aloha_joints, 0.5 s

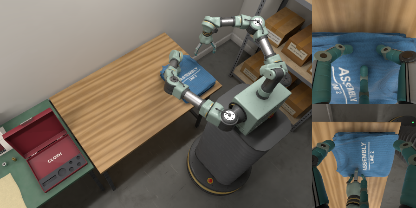R joints 111 20 -105 78 -106 109 49, 558 -111 1080, 0 -5 -100, -88 48 -3, 126, tips 0 -71 146, 62 35 147, -61 35 146. L joints 89 18 -105 70 -112 90 56, 594 112 883, 0 0 -100, 86 52 0, 53, tips 0 36 146, 30 -16 146, -29 -17 147. Torso joints 375. Base. Camera -206 917 2445, 39 -32 -87, -60 -80 2
[1.558, 0.319, -1.825, 1.219, -1.961, 1.572, 0.972, 0.37, 0.000, 0.036, 0.146, 0.030, -0.016, 0.146, -0.029, -0.017, 0.147, 1.945, 0.341, -1.830, 1.368, -1.846, 1.900, 0.860, 0.88, 0.000, -0.071, 0.146, 0.062, 0.035, 0.147, -0.061, 0.035, 0.146, 0.375, 0.000, 0.000, 0.000]

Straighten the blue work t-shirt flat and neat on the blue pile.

[1.662, 0.344, -1.818, 1.281, -1.930, 1.657, 0.959, 0.95, 0.000, 0.074, 0.145, 0.062, -0.036, 0.147, -0.065, -0.037, 0.145, 1.946, 0.343, -1.829, 1.373, -1.846, 1.901, 0.864, 0.88, 0.000, -0.071, 0.146, 0.062, 0.036, 0.146, -0.061, 0.035, 0.146, 0.376, 0.000, 0.000, 0.000]
